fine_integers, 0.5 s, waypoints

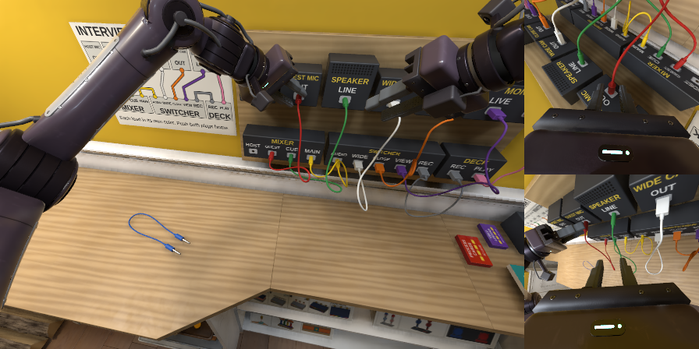R 488 -226 463, 57 42 -71, -2 -86 -52, 30. L 621 -99 424, 40 -70 -60, 15 69 -71, 27. Base. Head -2 44. Camera 138 -6 654, 72 -3 -70, -4 -100 0
48786,-22563,46302,-25025,2380,-7728,2955,62144,-9871,42447,-322,24702,-10841,2744,0,0,0,-416,7677

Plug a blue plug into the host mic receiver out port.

48776,-22525,46322,-25027,2377,-7737,2955,59454,-5083,43516,1075,24767,-10811,2744,9,4,1,-417,7682
